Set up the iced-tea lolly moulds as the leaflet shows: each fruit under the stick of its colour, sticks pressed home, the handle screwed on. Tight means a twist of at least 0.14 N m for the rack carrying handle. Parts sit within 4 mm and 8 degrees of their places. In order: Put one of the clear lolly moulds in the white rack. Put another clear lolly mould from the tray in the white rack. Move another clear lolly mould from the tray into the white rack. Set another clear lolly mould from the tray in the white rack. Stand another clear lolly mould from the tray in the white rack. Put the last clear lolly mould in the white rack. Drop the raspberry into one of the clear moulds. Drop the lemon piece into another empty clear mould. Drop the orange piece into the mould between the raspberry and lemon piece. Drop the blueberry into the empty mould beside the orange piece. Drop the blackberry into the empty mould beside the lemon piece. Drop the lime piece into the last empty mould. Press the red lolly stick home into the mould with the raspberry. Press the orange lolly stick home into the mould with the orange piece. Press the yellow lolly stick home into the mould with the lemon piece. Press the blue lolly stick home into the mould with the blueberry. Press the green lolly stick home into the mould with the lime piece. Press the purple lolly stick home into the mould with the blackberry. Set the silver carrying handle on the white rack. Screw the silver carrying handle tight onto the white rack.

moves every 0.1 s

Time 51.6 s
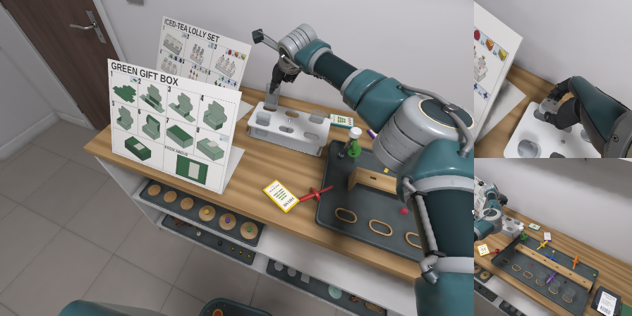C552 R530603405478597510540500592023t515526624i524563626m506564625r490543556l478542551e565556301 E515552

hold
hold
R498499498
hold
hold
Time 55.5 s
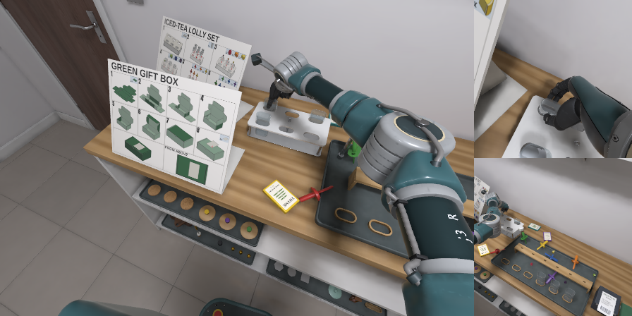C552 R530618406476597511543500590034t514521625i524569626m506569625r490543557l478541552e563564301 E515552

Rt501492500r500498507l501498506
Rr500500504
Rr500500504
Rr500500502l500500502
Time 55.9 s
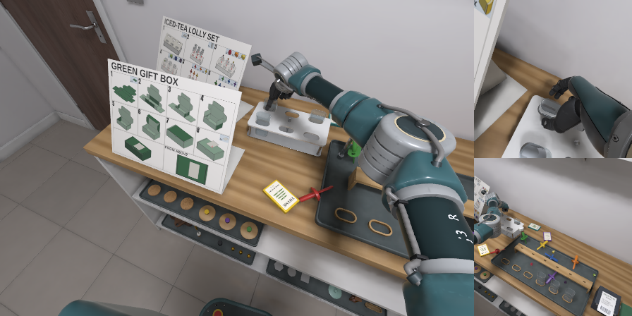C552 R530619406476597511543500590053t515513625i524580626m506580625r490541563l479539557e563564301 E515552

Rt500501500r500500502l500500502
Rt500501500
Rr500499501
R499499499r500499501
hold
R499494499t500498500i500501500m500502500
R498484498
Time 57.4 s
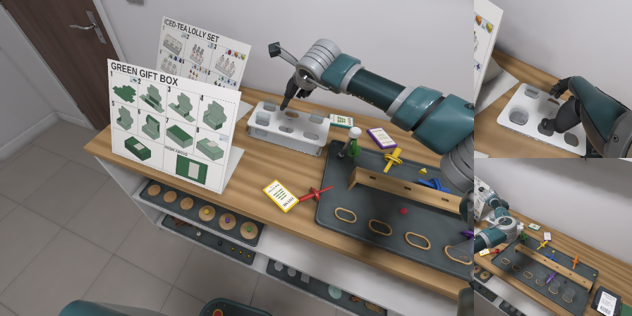C552 R539603385477597511543500590055t515512625i524581626m506582625r490540566l479539559e586555290 E515552

R520497458
R520496458
R520496459
R519496459
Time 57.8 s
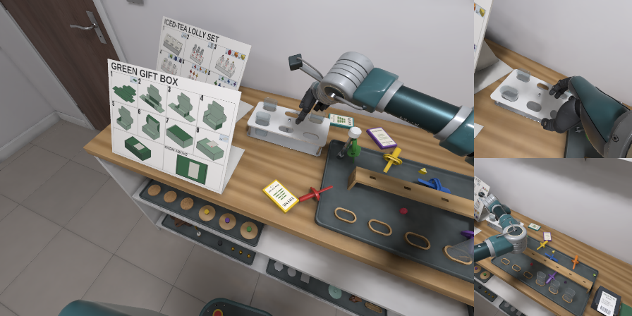C552 R548601368477597511543500590055t515512625i524581626m506582625r490540566l479539559e601554278 E515552

R519496458
R519496456
R519497455
R518497456
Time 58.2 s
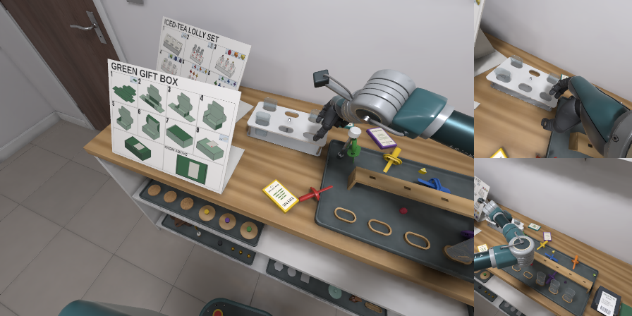C552 R556600350477597511543500590055t515512625i524581626m506582625r490540566l479539559e612554262 E515552

R520498459499499499500
R524498464499499498500
R529500467498500497500
R533502469498500496500
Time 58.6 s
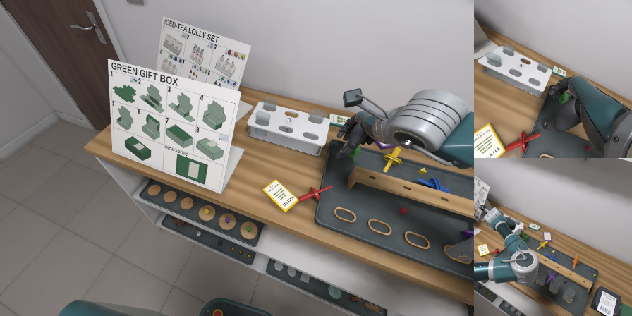C552 R567600336480597510543500590055t515512625i524581626m506582625r490540566l479539559e619554245 E515552

R535503470498499496500
R534503471498499496500
R533502471498500496500
R533502471498500496500
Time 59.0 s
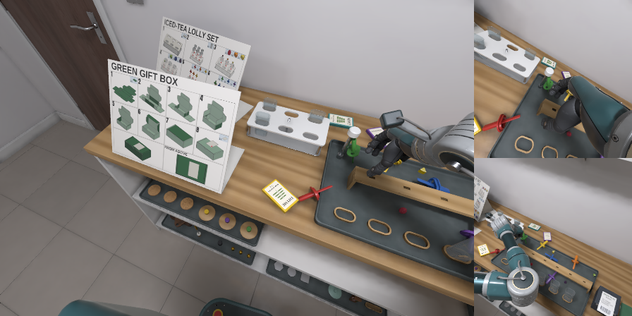C552 R582601324485599507542500591055t515512625i524581626m506582625r490540566l479539559e622554228 E515552

R534501470498499496500
R535500470498499496500
R535501470498500495500
R534502470498500495500
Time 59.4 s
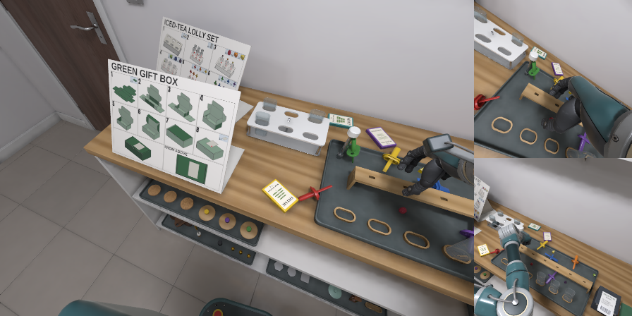C552 R597602311491600505541499591055t515512625i524581626m506582625r490540566l479539559e621554210 E515552

R534502470498500496500
R534502471498499496500
R534503470498499496500
R536503470498500496500
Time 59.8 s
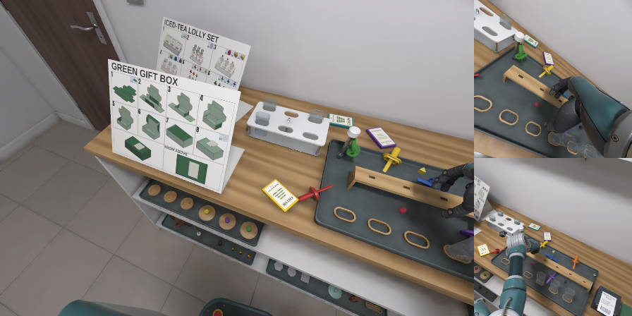C552 R612603299497600502540500592055t515512625i524581626m506582625r490540566l479539559e618553195 E515552

R536502469498500496500
R535502470498500495500
R533504472498500495500
R531506475498499496500
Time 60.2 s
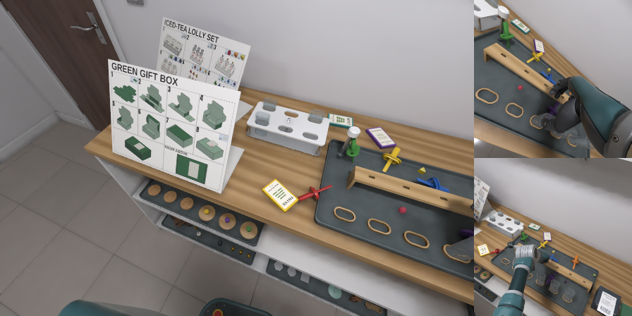C552 R627605287503600499540500592055t515512625i524581626m506582625r490540566l479539559e613551183 E515552

R524514481499499497500
R514527489499500498500
R505532496
R500528499e502512501
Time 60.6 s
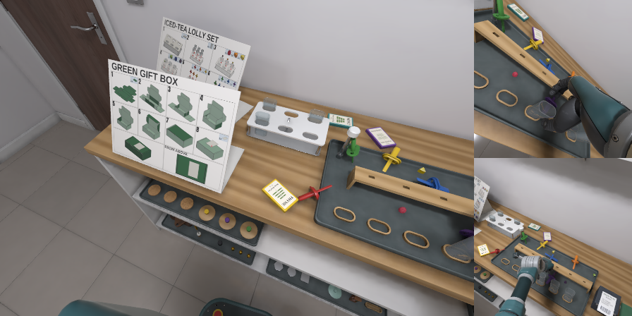C552 R633615283505600498539500592055t515512625i524581626m506582625r490540566l479539559e611550181 E515552

R498517500
R497506500
hold
hold
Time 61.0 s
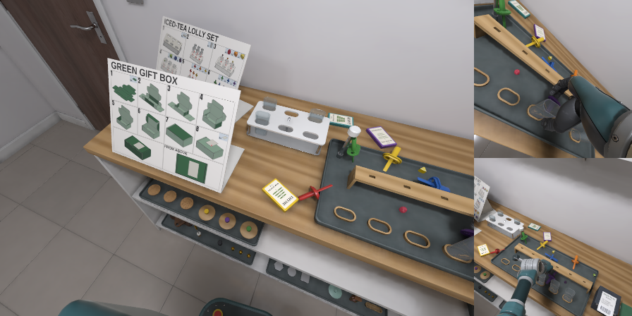C552 R633618283505600498540500592055t515512625i524581626m506582625r490540566l479539559e611552181 E515552

hold
Rt500505500i500495500m500495500
hold
Rt500505500i500494500m500495500
Rt500504500i500494500m500495500
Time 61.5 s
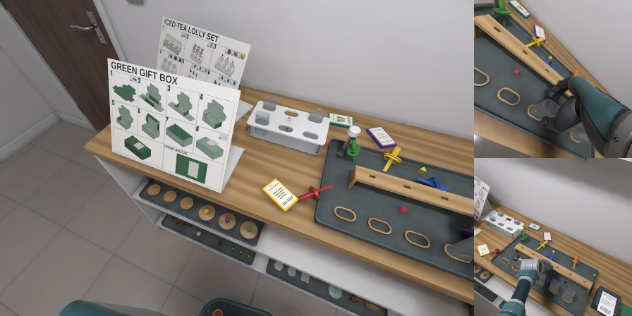C552 R633618283505600498540500592046t515516625i524576626m506577625r490540566l479539559e611552181 E515552

Rt500504500i500493500m500495500
Rt500504500i500493500m500495500
Rt500504500i500493500m500495500
Rt500505500i500493500m500495500
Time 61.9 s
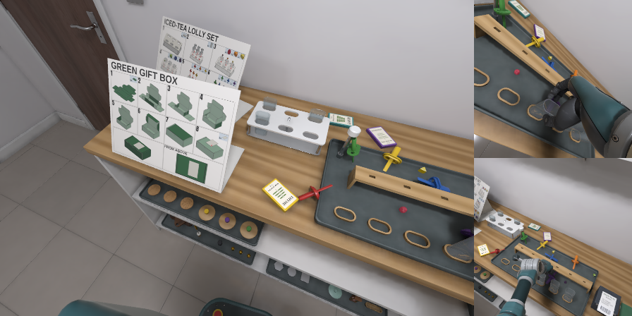C552 R633618283505600498540500592034t515521625i524568626m506571625r490540566l479539559e611552181 E515552

Rt500505500i500493500m500495500
Rt499505500i499493500m500495500
Rt500500499i499498499m500495500
R499500500m500495500
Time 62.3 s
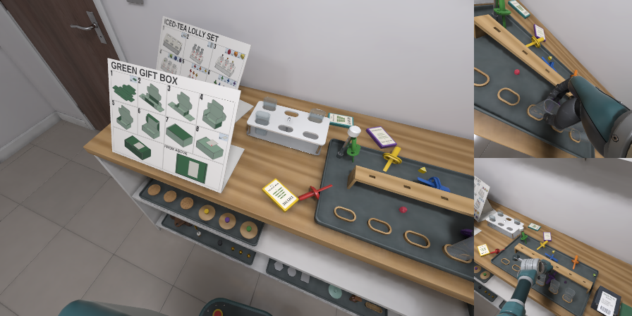C552 R633618283505600498540500592026t515523625i524563626m506565625r490540566l479539559e611552181 E515552

Rm500495500
Rt500507499i500495499m500499499
Rt500514498i499493498m500498498r500500498l500500498
Rt501520496i499490498m500495497r500500497
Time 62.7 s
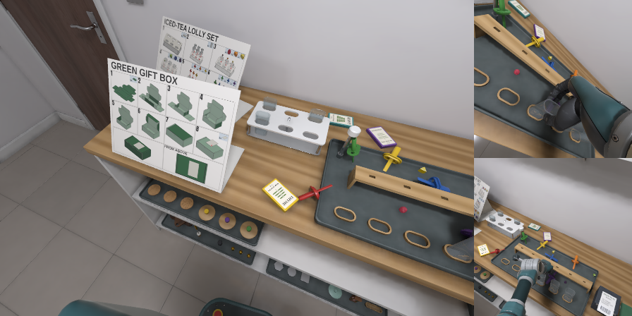C552 R633618283505600498540500592025t515523624i524562625m506563625r490540565l479539559e611552181 E515552

Rt502520496i498490497m500493497l501500497
R499494500t502518496i498489497m499492497r500500497
R499485501r500500497l501501498
R495475504l500500498
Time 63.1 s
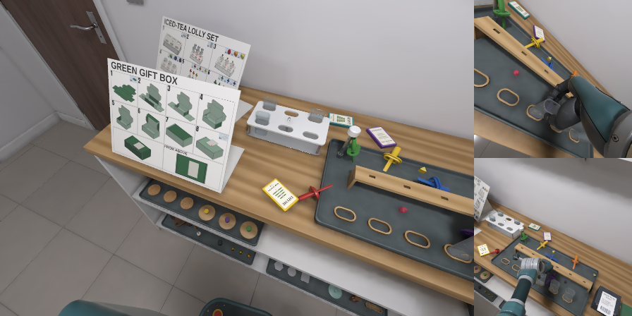C552 R633614283505600498540500592023t514524624i523562626m506563625r490540561l480540555e611552180 E515552

R489466508r500500497l500500498
R482462514
R478464519r500501497l500500498
R474472523
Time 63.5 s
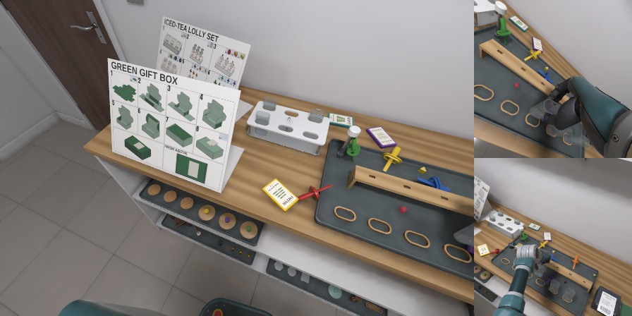C552 R627601288505600498540500592023t514524624i523562626m506563625r490540558l479540553e613552184 E515552

R470481526
R465489528r499501499l500501499
R461495529
R460498528
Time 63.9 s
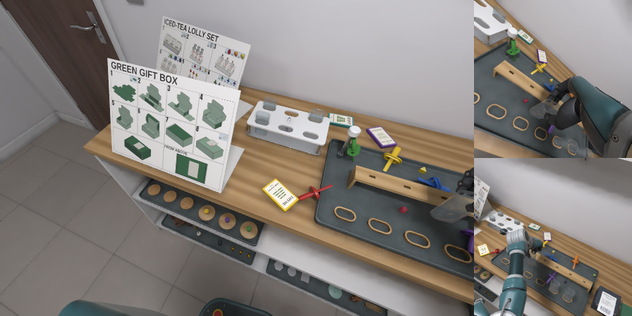C552 R613595300505600498540500592023t514524624i523562626m506563625r490542557l479540552e618553197 E515552

R459499525i499489496r500501499l500501499
R460499523e507498537
R460498524
R461497525
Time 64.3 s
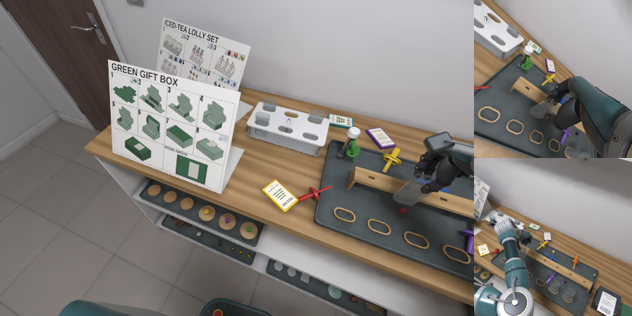C552 R597596310505600498540500592023t514524624i524561626m506563625r490542556l478541551e622554214 E515552

R462496526
R462496526
R461497526
R461497526
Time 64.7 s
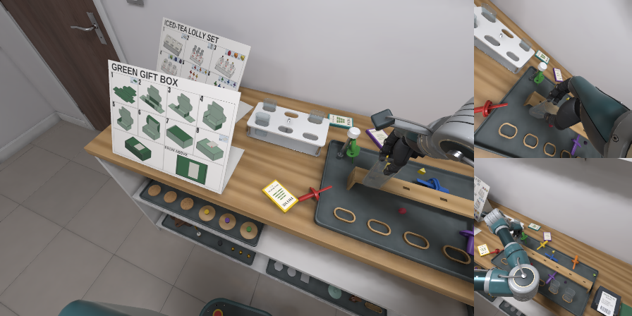C552 R582595321505600498540500592023t514524624i524561626m506563625r490542556l478541551e621555234 E515552

R460496526
R460497526
R462498527
R463499527
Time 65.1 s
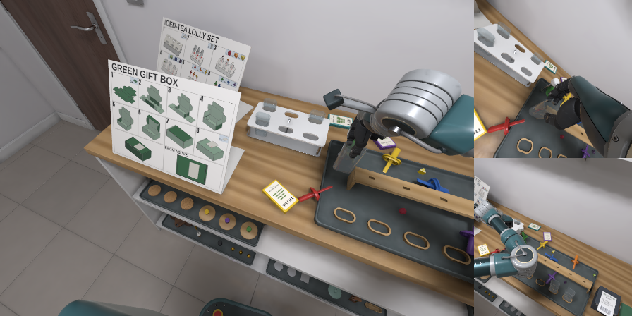C552 R566594333505600498540500592023t514524624i524561626m506563625r490542556l478541551e615556255 E515552

R462498527
R465497530t503518495i498489496m500493497r500501500
R471496534
R477496538501500500500
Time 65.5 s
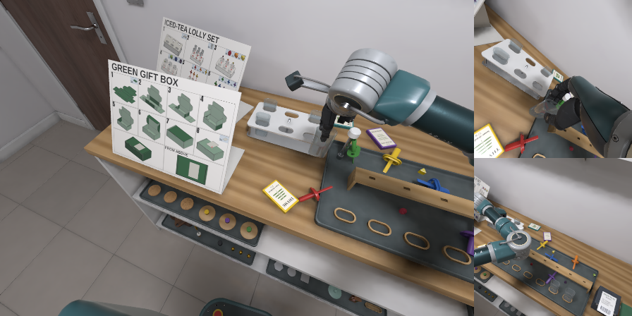C552 R553594346505600497540500592023t514524624i524561626m506563625r490543556l478541551e605555272 E515552

R481497540
R483499542
R484500543
R483500543
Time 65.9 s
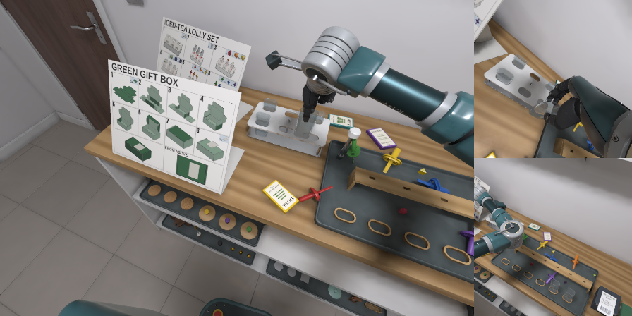C552 R546593363505600498540500592023t514524624i524561625m506563625r490543556l478541551e594555284 E515552

R482499541
R485505534
R491516524
R497523512
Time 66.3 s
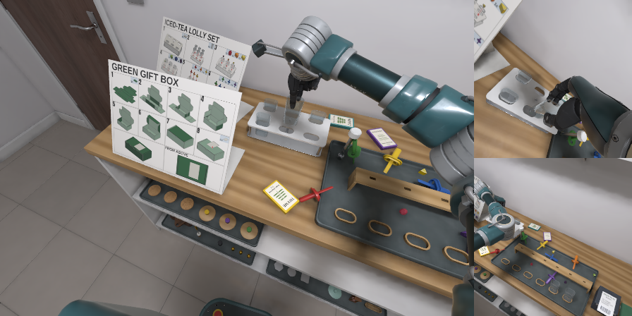C552 R541596378505600498540500592023t514524624i524561625m506563625r490543556l478541551e583555292 E515552

R499524503e498496502
R499517499e500492501
R499506499
hold
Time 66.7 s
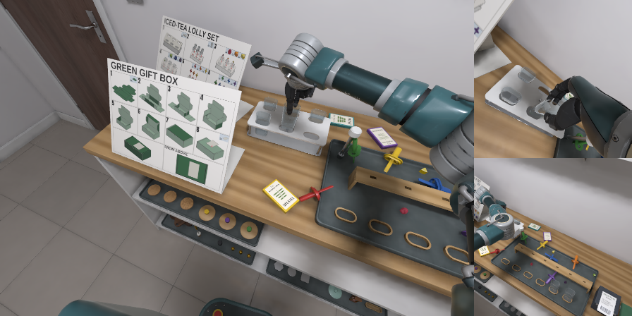C552 R540602379505600498540500592023t514524624i524561625m506563625r490543556l478541551e582553293 E515552

Rt504518495i497488496m500494498
R499500499
hold
hold
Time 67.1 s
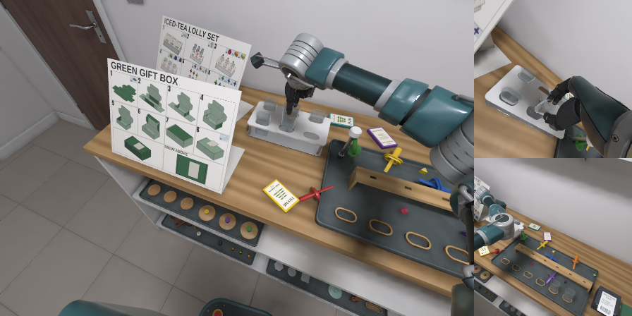C552 R540602379505600498540500592023t516524624i523562626m506562625r490543556l478541551e583553293 E515552

R499501499500502500500
R499503499500503500500
R498505500500503500500t501518496
R498505500
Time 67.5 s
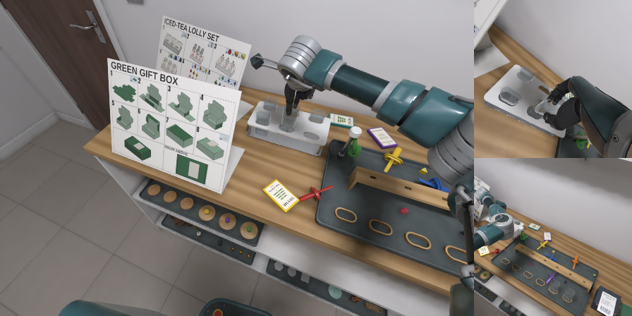C552 R540604379505600498543500590023t516524624i523562626m506562625r490543556l478541551e582554293 E515552

R498504500
R499504499500500500500
R499504499
R499504499
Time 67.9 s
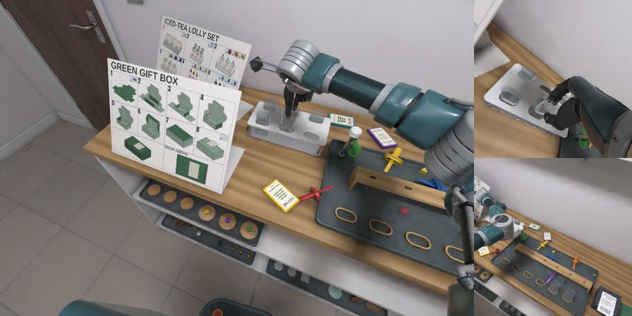C552 R540606379504600498543500590023t515524624i523561626m506562625r490543556l478541551e582555293 E515552

R498505499
R498506499
R499508499
R499510499
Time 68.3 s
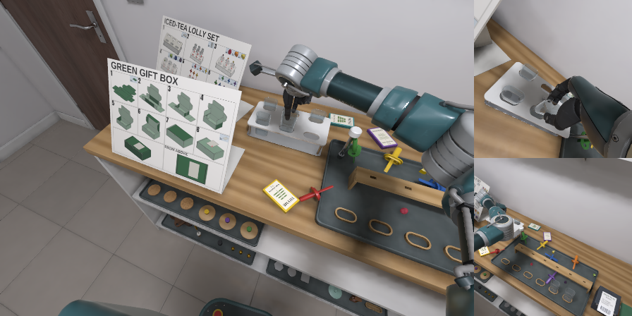C552 R540608379505600498543500590023t515524624i523561626m506562625r490543556l478541551e582556293 E515552

R499511499
R499511499
R499511499
R499511499
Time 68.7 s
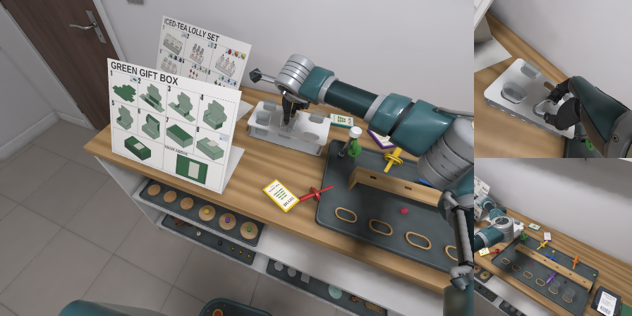C552 R540613379504600498543500590023t515524624i523561626m506562625r490543556l478541551e581559293 E515552

R499511500
R498511500
R498508500
R499505500
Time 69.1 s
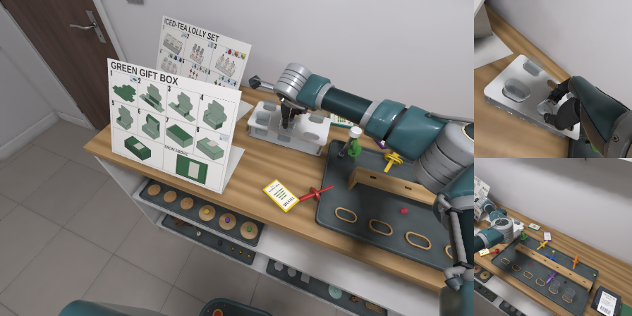C552 R540618380505600498543500590023t515524624i523561626m506562625r490543556l478541551e581561293 E515552

R499503499
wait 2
Rt502514497i499491497m500496499
Rt501505499i500497499m500499500
Rt500499500i500501500m500501500
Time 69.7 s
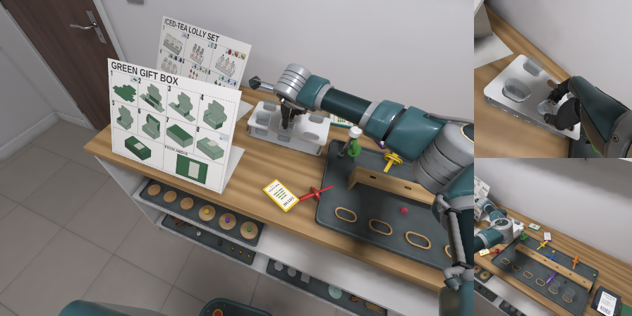C552 R540618380504600498543500590024t514523624i523561626m507563625r490543556l478541551e581561294 E515552

Rt500499500m500501500
Rt500499500i500502500m500502500
Rt500498500i500502500m500503500
Rt500495500i500507500m500507500r500499501l500499501
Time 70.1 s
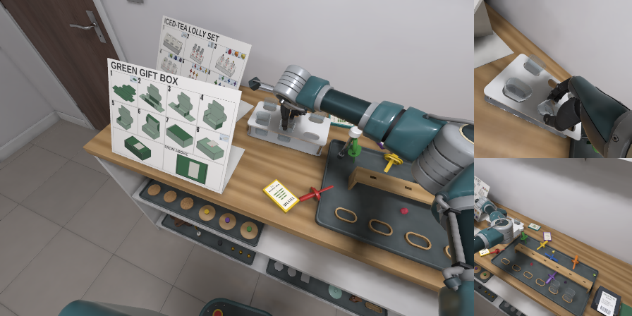C552 R540619380504600498543500590029t514520624i523564626m507566625r490543556l478541551e581561293 E515552

Rt501491500i500514500m500512500r500500503l501498503
Rt501491500i500515500m500513500r500498506l501498505
Rt501496500r500499503l500499503
Rr500497504l500500502
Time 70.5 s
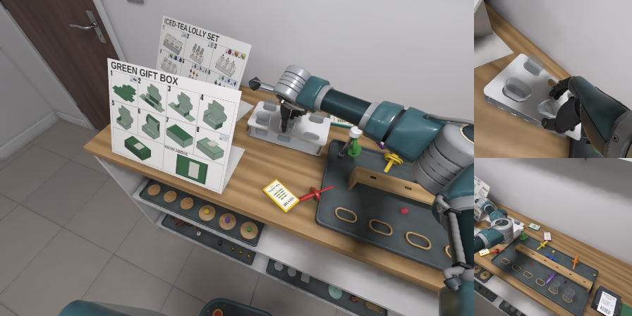C552 R540619380504600498543500590052t515512625i523579626m507579625r490541561l479539555e581561293 E515552

Rt500501500r500498504l500500502
hold
Ri501500500l500500502
Rr500501501l500500502
Rr500501501
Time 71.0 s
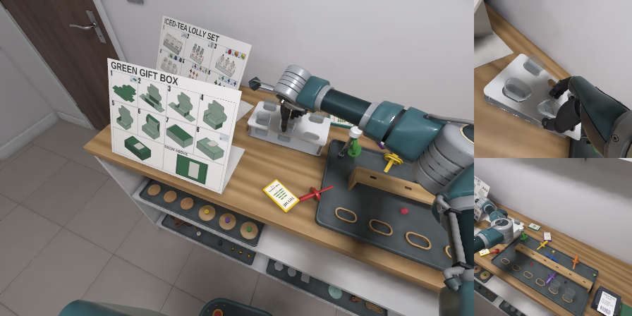C552 R540619380504600498543500590052t515513624i524580626m507580625r490540565l478539559e581561293 E515552

hold
R499497499t500499500i500502500m500502500l501500501
R499488499
R499478497
R500470493
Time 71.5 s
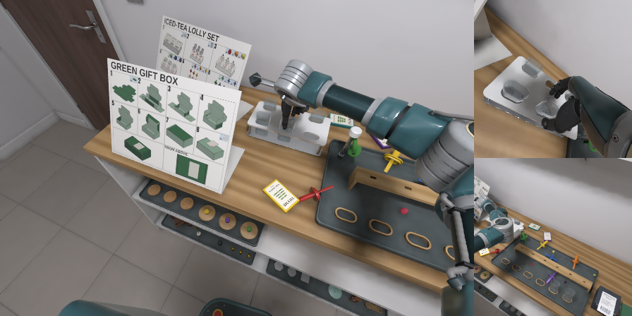C552 R540614379504600498543500590054t515512624i524582626m507582625r490540566l479539559e581559293 E515552

R502468488
R509475477
R516485466
R521491459
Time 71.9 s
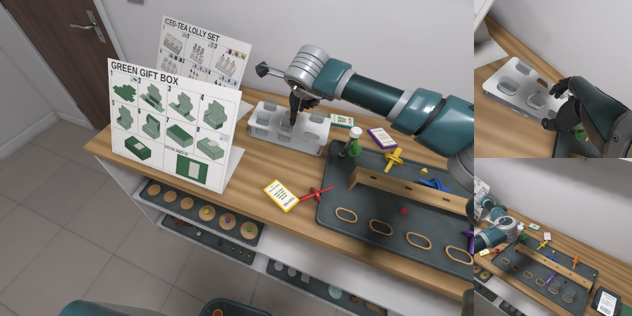C552 R544604370505600498543500590054t515512624i524582626m507582625r490540566l479539559e590554288 E515552

R521493458
R520494458
R520494459
R520494459
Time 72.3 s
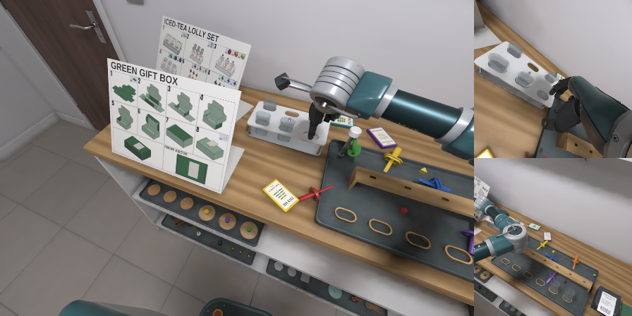C552 R553601354505600499543499590055t515512624i524582626m507582625r490540566l479539559e602552275 E515552

R521494460
R525496461499500499500
R530498462498500498500
R533499465498499497500
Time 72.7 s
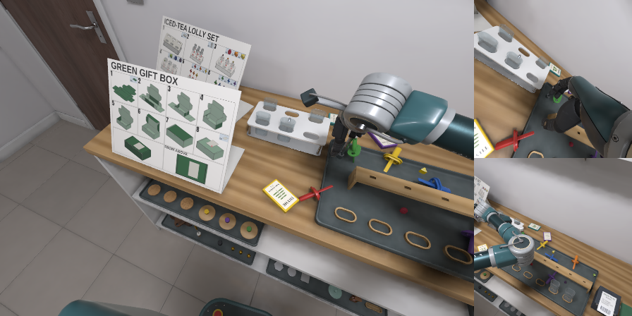C552 R564600337506600498543499590055t515512624i524582626m507582625r490540566l479539559e613552260 E515552

R534500469498499496500
R534500471498499495500
R533500471497500495500
R532500471497500496500
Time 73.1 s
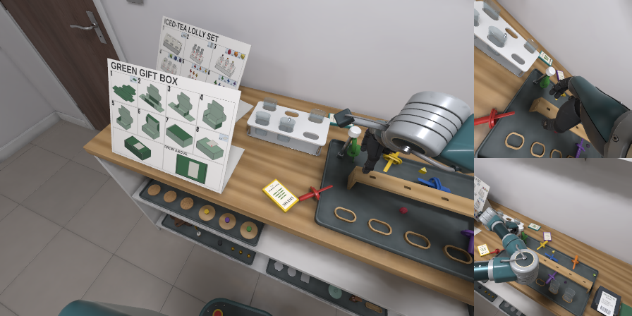C552 R579600325512599495542499591055t515512624i524582626m507582625r490540566l479539559e619552243 E515552

R533501471498499496500
R534500471498499496500
R536500471498499496500
R535499471498499496500
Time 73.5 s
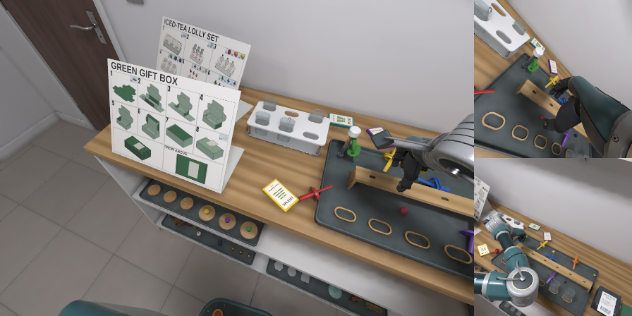C552 R594600313517598493541500591055t515512624i524582626m507582625r490540566l479539559e622553225 E515552

R535499472498499495500
R534500473498500495500
R533502473498500496500
R534502472499499496500
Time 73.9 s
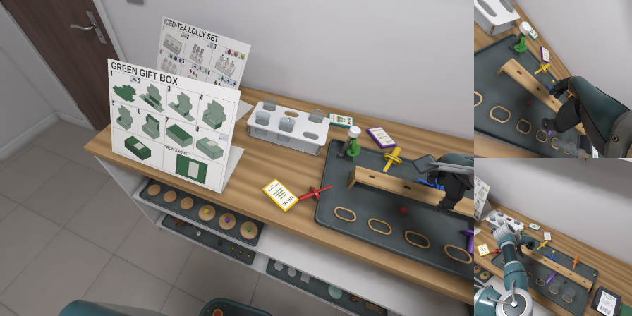C552 R609601302523597490540500592055t515512624i524582626m507582625r490540566l479539559e621553207 E515552

R535502472499499497500
R537502473
R538503475
R539503475
